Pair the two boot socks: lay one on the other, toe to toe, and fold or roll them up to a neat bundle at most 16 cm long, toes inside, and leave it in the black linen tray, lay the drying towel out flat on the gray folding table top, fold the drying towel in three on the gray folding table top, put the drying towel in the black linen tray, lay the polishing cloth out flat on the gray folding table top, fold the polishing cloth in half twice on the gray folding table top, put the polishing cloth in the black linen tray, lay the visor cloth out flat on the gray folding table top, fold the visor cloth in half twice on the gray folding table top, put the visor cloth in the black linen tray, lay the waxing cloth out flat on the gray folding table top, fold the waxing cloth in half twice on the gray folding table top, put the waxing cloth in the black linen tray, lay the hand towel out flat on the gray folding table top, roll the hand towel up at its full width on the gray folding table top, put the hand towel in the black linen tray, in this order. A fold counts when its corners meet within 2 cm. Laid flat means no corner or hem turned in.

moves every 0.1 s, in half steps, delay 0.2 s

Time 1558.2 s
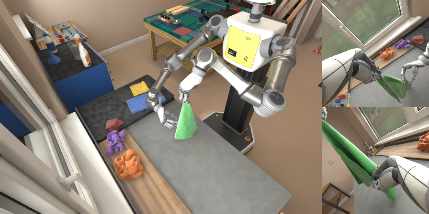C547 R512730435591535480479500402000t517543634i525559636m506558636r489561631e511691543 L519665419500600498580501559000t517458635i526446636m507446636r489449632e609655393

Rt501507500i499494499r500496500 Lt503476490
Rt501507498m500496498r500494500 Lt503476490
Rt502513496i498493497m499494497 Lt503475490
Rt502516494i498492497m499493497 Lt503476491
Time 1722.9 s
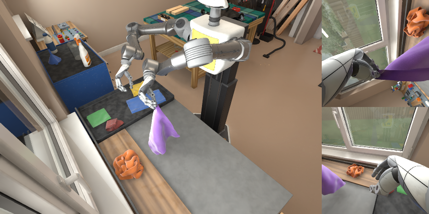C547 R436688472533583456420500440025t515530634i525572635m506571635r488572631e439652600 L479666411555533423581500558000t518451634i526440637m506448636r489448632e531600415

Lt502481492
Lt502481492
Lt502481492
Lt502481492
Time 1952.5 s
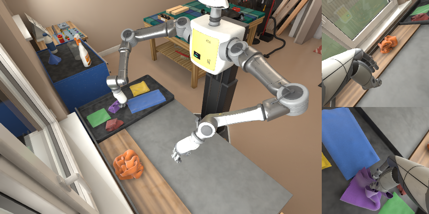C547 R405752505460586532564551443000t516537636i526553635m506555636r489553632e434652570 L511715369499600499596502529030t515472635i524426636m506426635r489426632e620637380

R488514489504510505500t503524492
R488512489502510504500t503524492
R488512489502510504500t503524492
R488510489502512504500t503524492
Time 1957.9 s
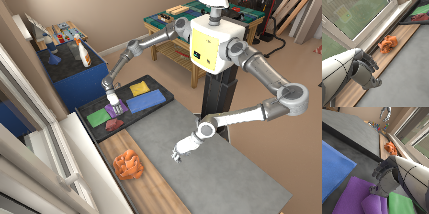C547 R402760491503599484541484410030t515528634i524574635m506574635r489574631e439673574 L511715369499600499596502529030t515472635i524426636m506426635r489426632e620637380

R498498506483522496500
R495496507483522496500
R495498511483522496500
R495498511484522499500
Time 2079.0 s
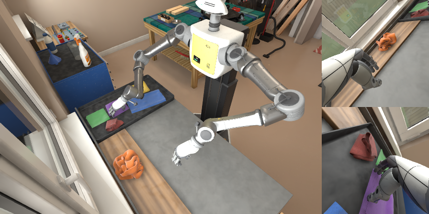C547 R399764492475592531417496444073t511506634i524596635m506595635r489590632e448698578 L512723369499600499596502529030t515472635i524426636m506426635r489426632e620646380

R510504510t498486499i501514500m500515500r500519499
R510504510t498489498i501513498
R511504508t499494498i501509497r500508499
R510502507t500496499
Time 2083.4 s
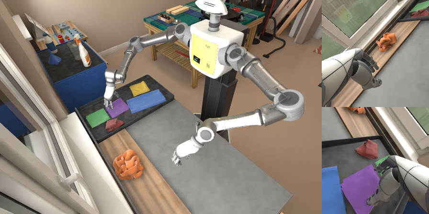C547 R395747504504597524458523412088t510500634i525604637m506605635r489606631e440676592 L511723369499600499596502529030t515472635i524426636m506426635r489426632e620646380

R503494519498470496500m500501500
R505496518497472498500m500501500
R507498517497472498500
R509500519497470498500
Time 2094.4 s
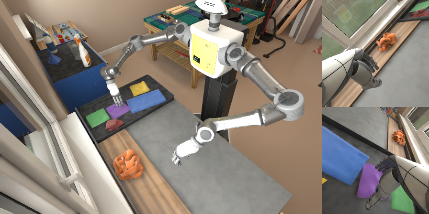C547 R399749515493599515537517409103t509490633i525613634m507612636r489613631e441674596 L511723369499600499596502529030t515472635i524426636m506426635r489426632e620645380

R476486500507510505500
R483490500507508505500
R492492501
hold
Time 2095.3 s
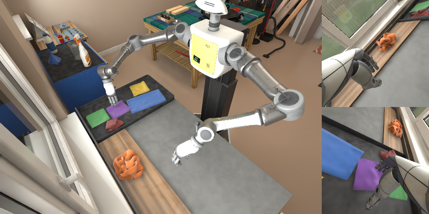C547 R392746515491597523527525407103t509490633i525613634m507612636r489613631e439672592 L511723369499600499596502529030t515472635i524426636m506426635r489426632e620645380

R525470493497518490500t502511501i500488501m500490500r500490500e498484510 L444496514487522501500
R532462489496522488500t502510500i500489500m500489500r500490500 L429496518484528501500
R539458486495524487500t502510500i500489500m500489500r500489500 L424494518483532500500
R542458485493524485500t502509500i500489500m500489500r500489500 L427494517483532500500
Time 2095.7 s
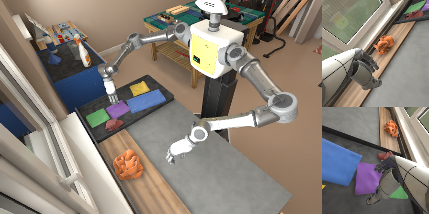C547 R397742514498597522519522404086t510500634i525601636m507604636r489605631e439670594 L502723370498600493598503517032t515473635i524425636m506426635r489425632e614647379

R542462485493526485500t502510500i500490500m500489500r500489500 L431496518482532502500
R543464484496526485500t502510500i500489500m500489500r500489500 L434496517482532502500
R545470485496524485500t502509500i500489500m500489500r500489500 L439498514483530503500
R545474485493524485500t502509500i500489500m500489500r500489500 L443498511484530501500
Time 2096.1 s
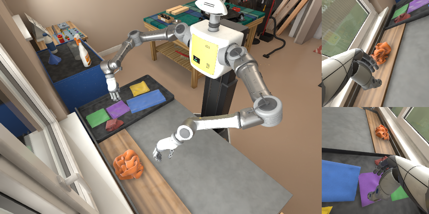C547 R406733510512598518503517402060t512512634i524587636m507590636r489591631e440666599 L487723373495598481600504493032t515473635i524425636m506425635r489425632e600650378

R546478483491526484500t501509500i500494500m500489500r500489500 L447498509484530501500e442492506
R549482483491526484500t502509500i500494500m500494500r500493500 L452498506485528504500
R551486482488526482500t501504500i500496500m500494500r500495500 L456502503487524505500
R555486480485528482500t501503500r500496500 L457506502489520505500
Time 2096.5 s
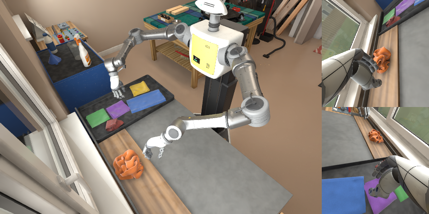C547 R416728506525596510486514402036t514523634i524576636m507576636r489577631e441665604 L474723375489595471596502471032t515473635i524425636m506425635r489425632e588650378

R558488477484528481500t500499500m500499500 L458512500492520504500
R560490476482528480500t500507499i500495499m500498499 L458516497493520507500
R559492475482528480500t500501500i501500500m500499500 L461522497493518507500
R560494474484528481500t500501500i500499500m500499500 L465526498491518506500
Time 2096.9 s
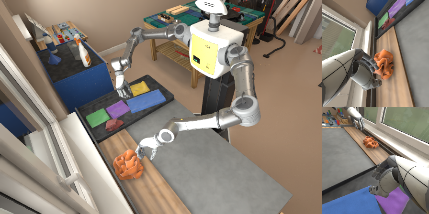C547 R428726501538592494468507406029t515527634i524572636m506573636r489572631e444666610 L464725374481593467590502456032t515473635i524425636m506425635r489425632e579650380

R563494473484528481500t500500501i500502500 L468524497491520506500
R565494477482528480500 L468524497491520506500
R563496480482528480500t500501500 L472522498491518506500
R559500482482528480500 L476524500492518504500
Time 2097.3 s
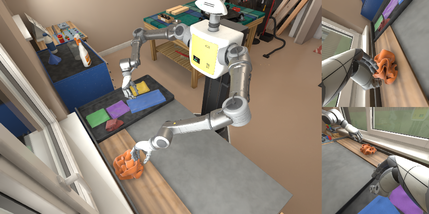C547 R441724494547585475450502414026t515529634i525571635m506572635r489572631e447670615 L456731373473590465582503443032t515473635i524425636m506425635r489425632e570652382

R554502486481528482500 L480524501492518504500
R550504491481528482500 L483520500495514504500e472526515
R546504493481528482500 L487520501496508502500
R539504496481526482500 L490518500
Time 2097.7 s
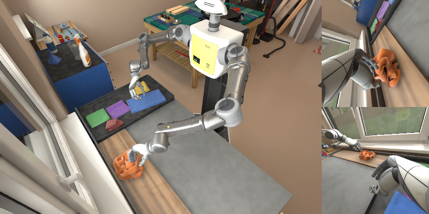C547 R453723490551573455433500425025t515530634i525571635m506572635r489572631e455683620 L450736373465587464574502433032t515473635i524425636m506425635r489425632e564656384

R531504497483522486500 L493516500
R522502500488516489500 L494510501
R512500501493510495500
hold
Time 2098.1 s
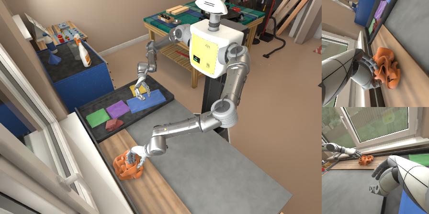C547 R460723488549561438421501438025t515530634i525571635m506572635r489572631e469702623 L448740372464586464572502431032t515473635i524425636m506425635r489425632e560660386

R503500500500500500500
hold
hold
hold
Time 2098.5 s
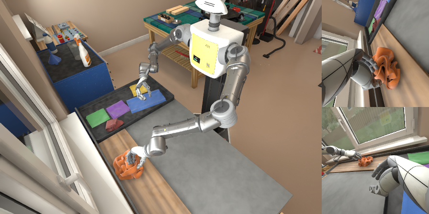C547 R461723488549559435420501440025t515530634i525571635m506572635r489572631e473706624 L448740372464586464572502431032t515473635i524425636m506425635r489425632e559661387

hold
hold
L504498501
R503498500
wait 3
L501502498
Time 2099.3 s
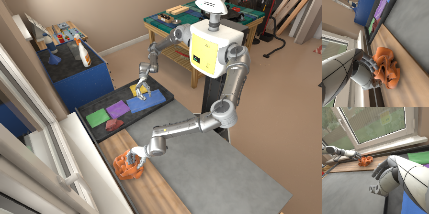C547 R461723488549559436420501440025t515530634i525571635m506572635r489572631e473706623 L448740372464586464572502431032t515473635i524425636m506425635r489425632e560661387

L501506496
L500510493
L499512492
L497516493
L496518495
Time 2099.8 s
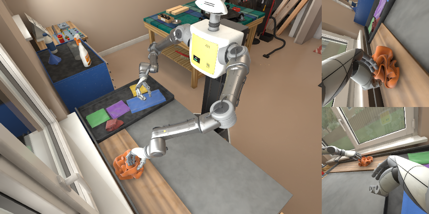C547 R461723488549559436420501440025t515530634i525571635m506572635r489572631e473706623 L448742371464586464572502431032t515473635i524425636m506425635r489425632e559663387

L497514498
L498508499
hold
Li501500500
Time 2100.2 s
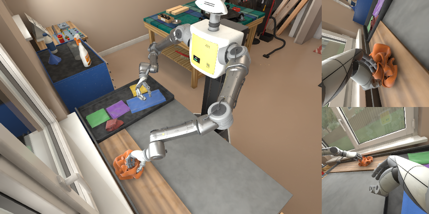C547 R461723488549559436420501440025t515530634i525571635m506572635r489572631e473706623 L446746370464586464572502431032t515473635i524425636m506425635r489425632e557667389

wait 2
Lt501495500i500504500m500503500r500504500
Lt501494500i500505500m500505500r500506500
Lt501494500i500505500
Lt501495500i500506500m500505500r500506500
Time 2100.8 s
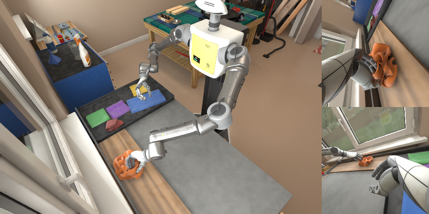C547 R461723488549559436420501440025t515530634i525571635m506572635r489572631e473706623 L446746369464586464572502431030t515472635i525426636m506426635r489426632e557668389

Lt501495500i500505500m500505500r500506500
Lt501495500i500506500m500505500r500506500
Lt501495500i500506500m500505500r500506500
Lt501495500i500506500m500505500r500506500
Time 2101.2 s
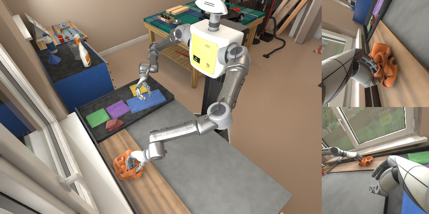C547 R461723488549559436420501440025t515530634i525571635m506572635r489572631e473706623 L446746369464586464572502431016t516465635i525433636m506432635r489434632e557668389

Lt501495500i500506500m500505500r500506500
Lt501495500i500506500m500505500r500506500
Lt501495500i500506500m500505500r500506500
Lt501494500i499507499m500505500r500506499
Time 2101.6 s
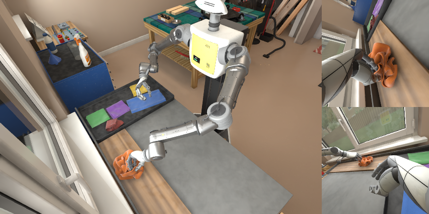C547 R461723488549559436420501440025t515530634i525571635m506572635r489572631e473706623 L446746369464586464572502431003t517459635i525440636m506439635r489441632e557668389

Lt501493500i499507498m500505500
Lt501495499m500506499
Lt501492498m500502499
Lt502487496i498508497m500504498
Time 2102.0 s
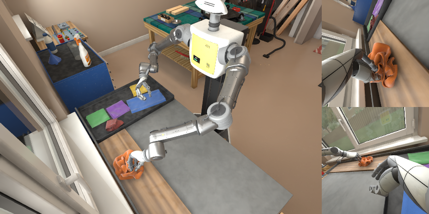C547 R461723488549559436420501440025t515530634i525571635m506572635r489572631e473706623 L446746369464586464572502431000t517458636i526443637m506443636r489448631e557668389

Lt502482494i497510496m500504497
Lt502482494
Lt502483495
Lt503477492i496513495m500507497
Lt504471489i495517494m499509496
Lt504471488
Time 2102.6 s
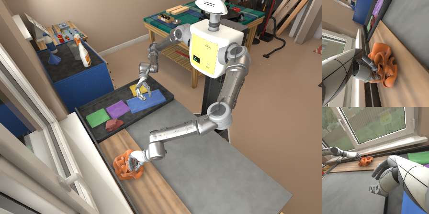C547 R461723488549559436420501440025t515530634i525571635m506572635r489572631e473706623 L446746369464586464572502431000t517458636i526444636m507443636r489449631e557668389

Lt504471488i495517493
Lt504470488
Lt504470488
Lt504470488i493514494
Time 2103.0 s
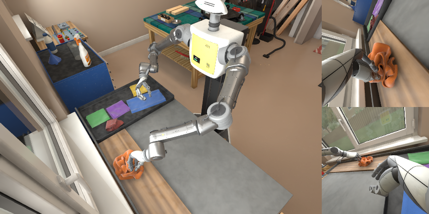C547 R461723488549559436420501440025t515530634i525571635m506572635r489572631e473706623 L446746369464586464572502431000t517457636i528446636m506444636r489449631e557668389

Lt504470488
L503486502t504470488
L502470504503498500500t504471488
L504452505504496498500t504471488e500464493
L507442507502494497500t504471488
L510438510505492496500t504471488
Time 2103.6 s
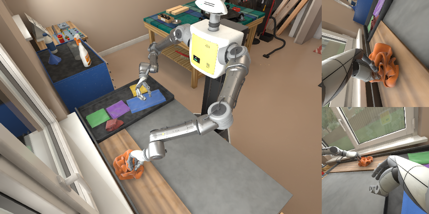C547 R461723488549559436420501440025t515530634i525571635m506572635r489572631e473706623 L446744369464586465573502431000t517457636i527446636m506444636r489449631e557666389

L512440511506490495500t504471488
L512442514507490493500t504471488
L515444518509490494500t504471488
L521446519508488496500t504471488e511448491
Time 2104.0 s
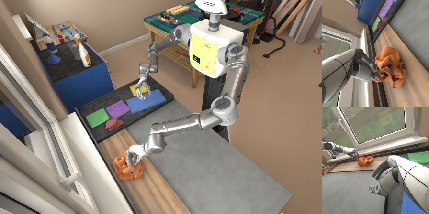C547 R461723488549559436420501440025t515530634i525571635m506572635r489572631e473706624 L448732371469588465577502436000t517457636i527446636m506444636r489449631e560655386

L525444520506488495500t504471488
L529444521507488493500t504471488
L531448519509488494500t504471488
L531452519509488494500t504471488
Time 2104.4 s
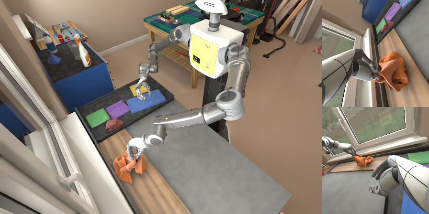C547 R461723488549559436420501440025t515530634i525571635m506572635r489572631e473706623 L451721375475591468582502442000t517457636i527446636m506444636r489449631e563643384

L530452523509488494500t504471488
L530454526511486495500t504471488
L532456527511486495500t504471488
L534458529511486495500t504471488
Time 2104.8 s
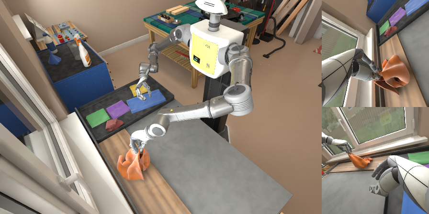C547 R461723488549559436420501440025t515530634i525571635m506572635r489572631e473706623 L457710379482594472587502450000t517457636i527446636m506444636r489449631e569635382

L534456529511486495500t504471488e523466499
L538460529512486494500t504471488
L540462530511486495500t504471488
L533472526508488496500t504471488
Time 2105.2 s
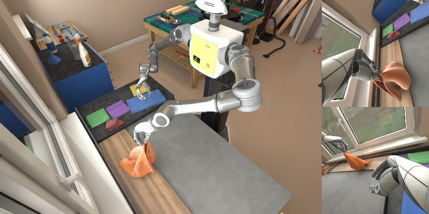C547 R461723488549559436420501440025t515530634i525571635m506572635r489572631e473706623 L464701385487597477592503460000t517457636i527446636m506444636r489449631e576629382

L523478519505492496500t504471488
L512490511505496496500t504471488
Lt504471488
Lt504471488
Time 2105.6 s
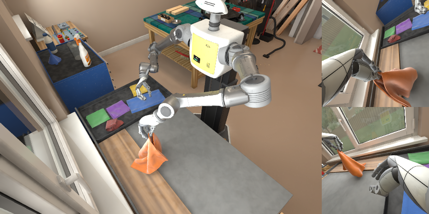C547 R461723488549559436420501440025t515530634i525571635m506572635r489572631e473706623 L471695390492598482595502468000t517457636i527446636m506444636r489449631e582624381

Lt504471488
Lt504471488
Lt504471488
Lt504471488
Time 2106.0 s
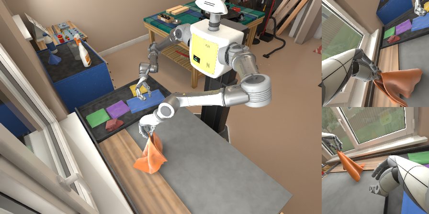C547 R461723488549559436420501440025t515530634i525571635m506572635r489572631e473706623 L471695390493598483595502469000t517457636i527446636m506444636r489449631e582624381

Lt504471488
Lt504471488
Lt504471488
Lt504471488
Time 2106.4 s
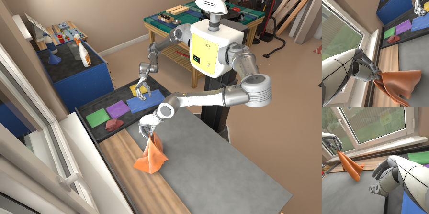C547 R461723488549559436420501440025t515530634i525571635m506572635r489572631e473706623 L471695390493598483595502469000t517457636i527446636m506444636r489449631e582624381

Lt504471488
Lt504471488
Lt504471488
Lt504471488
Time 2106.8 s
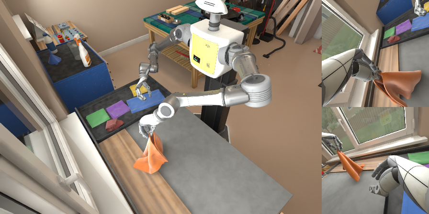C547 R461723488549559436420501440025t515530634i525571635m506572635r489572631e473706623 L471695391493598483595502469000t517457636i527446636m506444636r489449631e582624381

Lt504471488
Lt504471488
Lt504471488
Lt504471488
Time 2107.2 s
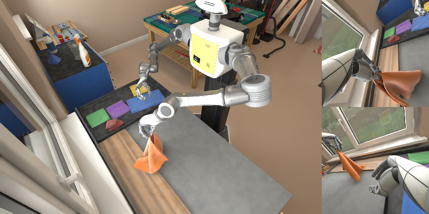C547 R461723488549559436420501440025t515530634i525571635m506572635r489572631e473706623 L471695390493598483595502469000t517457636i527446636m506444636r489449631e582624381

Lt504471488
Lt504471488
Lt504471488
Lt504471488
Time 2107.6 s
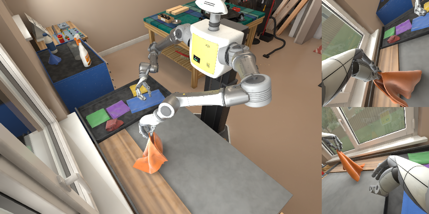C547 R461723488549559436420501440025t515530634i525571635m506572635r489572631e473706623 L471695390493598483595502469000t517457636i527446636m506444636r489449631e582624381

Lt504471488
Lt504471488
Lt504471488
Lt504471488
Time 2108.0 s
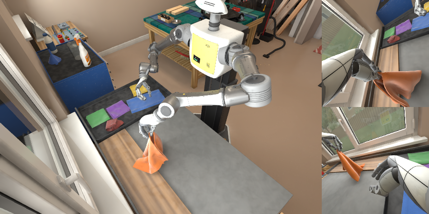C547 R461723488549559436420501440025t515530634i525571635m506572635r489572631e473706623 L471695390493598483595502469000t517457636i527446636m506444636r489449631e582624381

L505492506500496500500t504471488
L511486512501490498500t504471488
R502498501 L515476520501482496500t504471488
L516470526502476494500t504471488
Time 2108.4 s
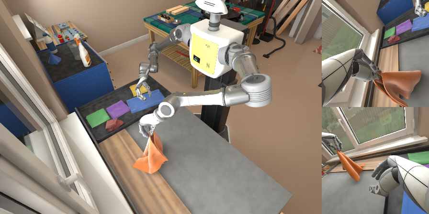C547 R461723488549559436420501440025t515530634i525571635m506572635r489572631e473706623 L471694391493598483596502471000t517457636i527446636m506444636r489449631e582624381

L517466529503474495500t504471488
L518466530505472493500t504471488
L519468528505472493500t504471488
L517470529503474492500t504471488e493476510
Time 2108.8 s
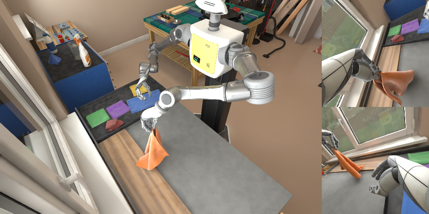C547 R461723488549559436420501440025t515530634i525571635m506572635r489572631e473706623 L474689396500599485599498487000t517457636i527446636m506444636r489449631e584621382

L518472527503474492500t504471488
L518474527503472492500t504471488
L516474526505472493500t504471488
L516476526505474493500t504471488
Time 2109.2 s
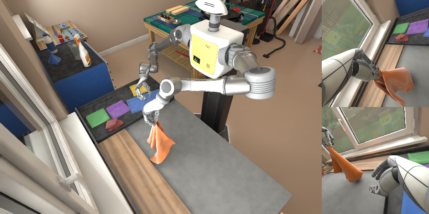C547 R461723488549559436420501440025t515530634i525571635m506572635r489572631e473707623 L478683402507599489600494508000t517457636i527446636m506444636r489449631e584616383

L517476524503474495500t504471488
L519476525503474495500t504471488
L519476525503474495500t504471488
L520478524505472496500t504471488
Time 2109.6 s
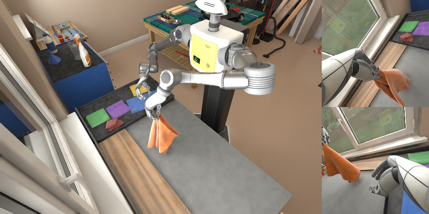C547 R461723488549559436420501440025t515530634i525571635m506572635r489572631e473707623 L481678407513599494596490527000t517457636i527446636m506444636r489449631e582612385

L520478524505472496500t504471488e490476510
L520480524505472496500t504471488
L517480524504472498500t504471488
L519482525504474498500t504471488
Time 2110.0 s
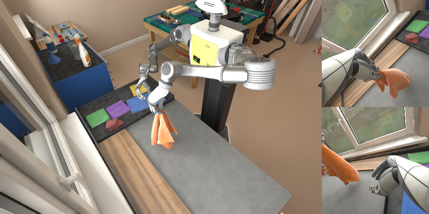C547 R461723488549559436420501440025t515530634i525571635m506572635r489572631e473707623 L485674412516599500588486545000t517457636i527446636m506444636r489449631e582608386

L518482523504474498500t504471488
L519482521507472497500t504471488
L519482521506472499500t504471488
L519482521504474498500t504471488
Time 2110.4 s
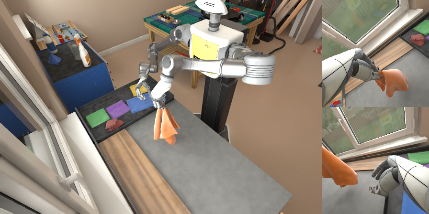C547 R461723488549559436420501440025t515530634i525571635m506572635r489572631e473706623 L488670418516598507577483561000t517457636i527446636m506444636r489449631e581604388

L519484521505474496500t504471488
L518486520505472496500t504471488
L518486520504472498500t504471488
L518488520506474499500t504471488e492480511
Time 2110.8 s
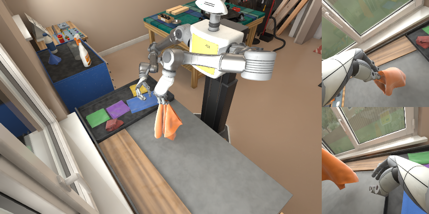C547 R461723488549559436420501440025t515530634i525571635m506572635r489572631e473706623 L492667422515598514563480575000t517457636i527446636m506444636r489449631e580601390

L516490519506478499500t504471488
L514492515504482498500t504471488
L509494509501490498500t504471488
Lt504471488
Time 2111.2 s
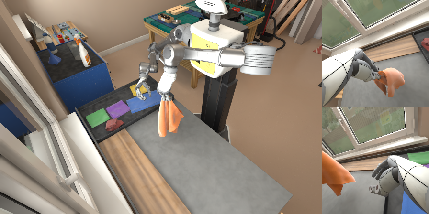C547 R461723488549559436420501440025t515530634i525571635m506572635r489572631e473706623 L495665426513597520548476584000t517457636i527446636m506444636r489449631e579597392

Lt504471488
Lt504471488
Lt504471488
Lt504471488
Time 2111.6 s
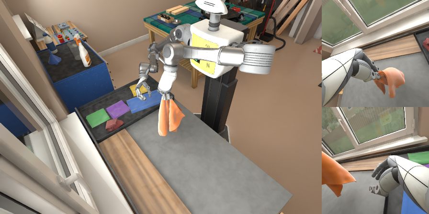C547 R461723488549559436420501440025t515530634i525571635m506572635r489572631e473706623 L495665427513597521546476586000t517457636i527446636m506444636r489449631e578597392

Lt504471488
Lt504471488
Lt504471488
Lt504471488
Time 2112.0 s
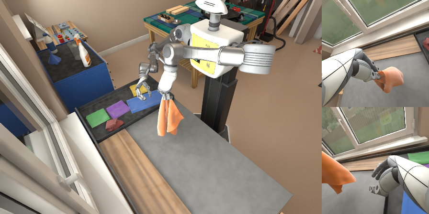C547 R461723488549559436420501440025t515530634i525571635m506572635r489572631e473706623 L495665427513597521546476586000t517457636i527446636m506444636r489449631e578597392

Lt504471488
Lt504471488
Lt504471488
Lt504471488
